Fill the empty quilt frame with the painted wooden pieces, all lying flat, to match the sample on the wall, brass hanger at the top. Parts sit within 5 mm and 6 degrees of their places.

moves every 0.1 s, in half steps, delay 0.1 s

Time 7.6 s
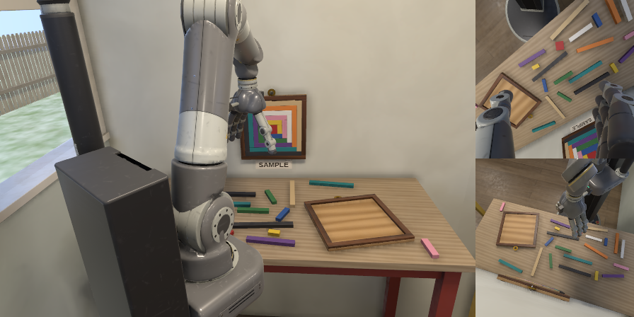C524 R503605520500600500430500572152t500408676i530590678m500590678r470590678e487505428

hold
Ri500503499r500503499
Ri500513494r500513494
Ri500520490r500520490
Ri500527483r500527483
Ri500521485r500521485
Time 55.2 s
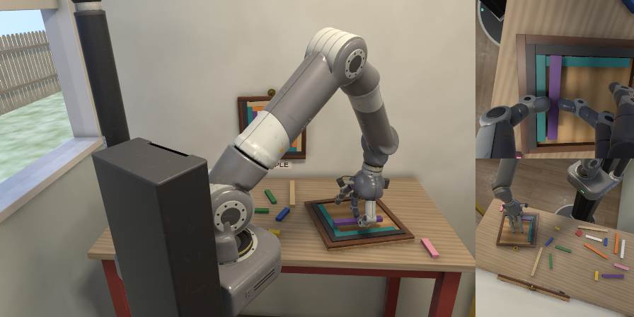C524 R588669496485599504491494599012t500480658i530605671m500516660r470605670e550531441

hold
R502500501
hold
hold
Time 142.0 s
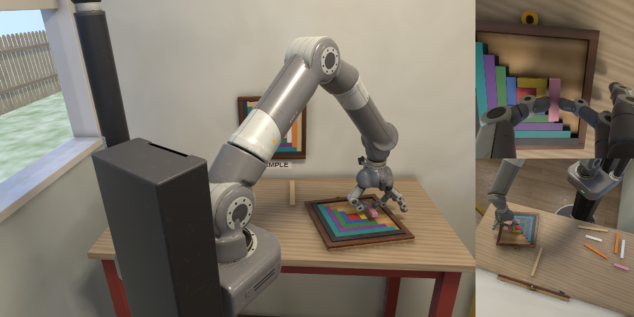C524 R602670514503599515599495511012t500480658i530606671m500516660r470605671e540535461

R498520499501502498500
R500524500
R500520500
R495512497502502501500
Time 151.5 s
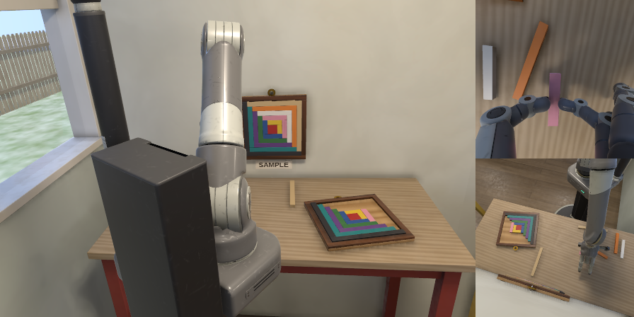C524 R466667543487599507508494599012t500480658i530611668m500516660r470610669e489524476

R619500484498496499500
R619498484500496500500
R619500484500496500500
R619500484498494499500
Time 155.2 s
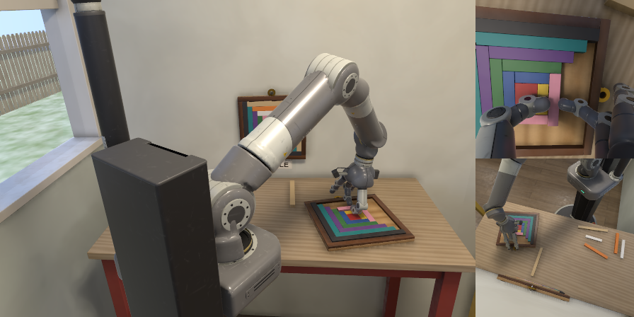C524 R589675524485599504489495599012t500480658i530611668m500516660r470608669e552546460

Rt500496500m500504500
R501498498t500496500
hold
Rt500499500i500504497m500502500r500504498
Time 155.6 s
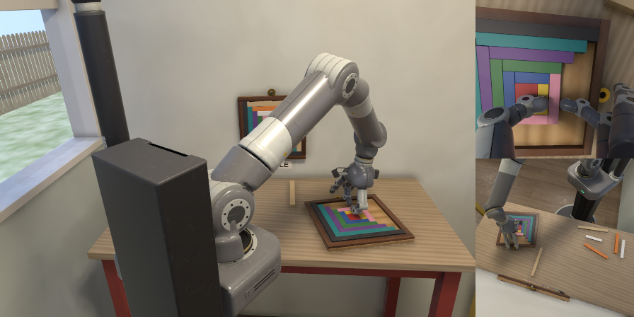C524 R590675524485599504489495599019t500477658i530611668m500519660r470610668e552546460

R500498500i500508494r500509494
R500488500i500510492r500510492
R497476501i500508493r500508493
R487470498500502500500i500505495r500506495
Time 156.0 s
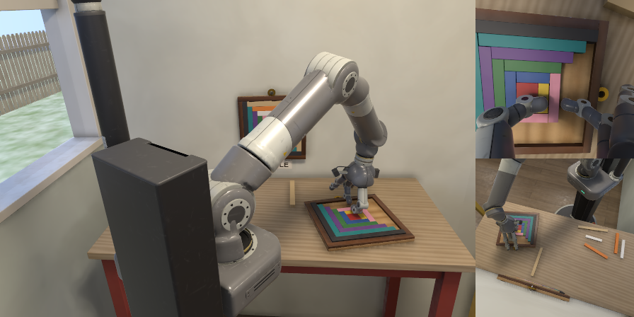C524 R589673524485599504489495599021t500476658i530620662m500521660r470619662e551545460

R472472495i500505496r500504496
R447480493500504500500i500503497
R422488491500506500500i500503497r500501499
R400494488502506501500i500505496r500503497
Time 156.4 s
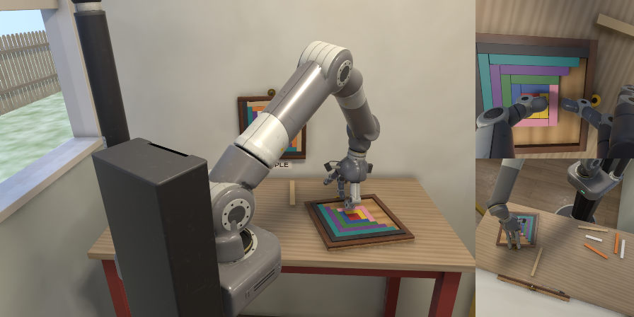C524 R581668523485599504492494600021t500476658i530620662m500521660r470621661e547538458

R386498486502504501500i500503497r500503497
R383500484500506500500i500503497r500504496
R384500486500506500500i500505496
R384500486500506500500r500505496
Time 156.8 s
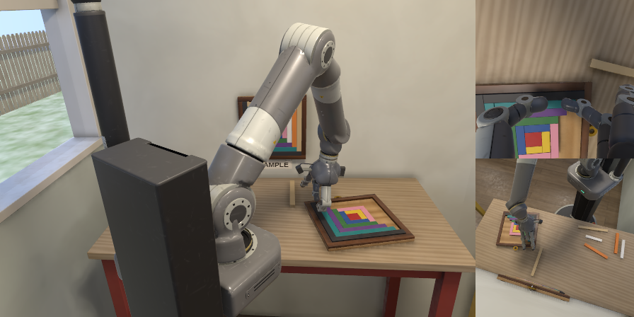C524 R556667520486599506497493600021t500476658i530618663m500521660r470620661e537528456

R382500485499506502500
R382498485499506502500i500504496
R384498486502504501500i500503497
R385500485502504501500i500503497
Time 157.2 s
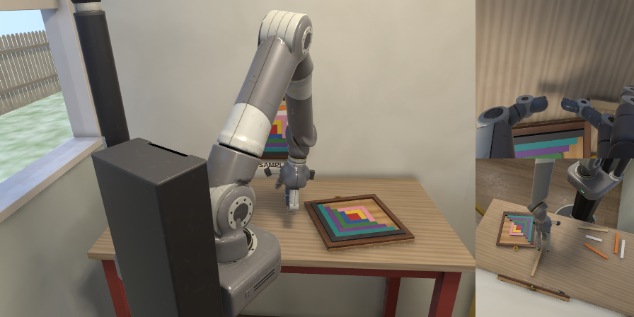C524 R530667518486599507501493600021t500476658i530622659m500521660r470624657e525520456

R383500484500506500500i500504496
R382500485500506500500
R382500485502506501500
R385500485502506501500i500503497
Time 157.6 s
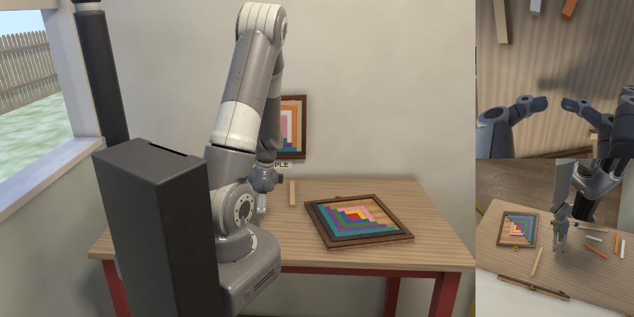C524 R504667515487599508506492600021t500476658i530622660m500521660r470625657e512515457

R385500485499504502500
R384498486499504502500i500503497
R384500486500506500500
R389504485502506501500
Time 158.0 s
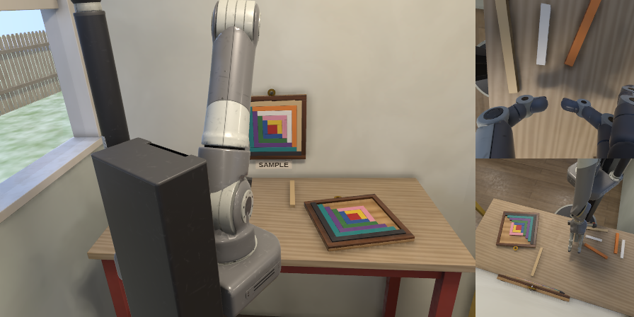C524 R478667512487599509510492599021t500476658i530621660m500521660r470625657e498513458

R394510486502504501500i500503497
R409518489502504501500
R424524492502504501500
R447522493500504500500i500503497
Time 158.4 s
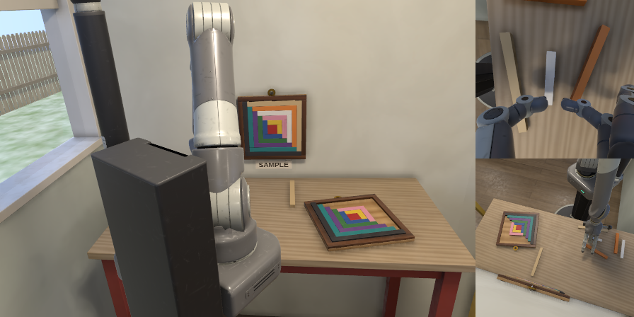C524 R457670509488599510514491599021t500476658i530620661m500521660r470625657e483513461

R469516496
R487508498i500503497
R497502498i500503497
Ri500503497
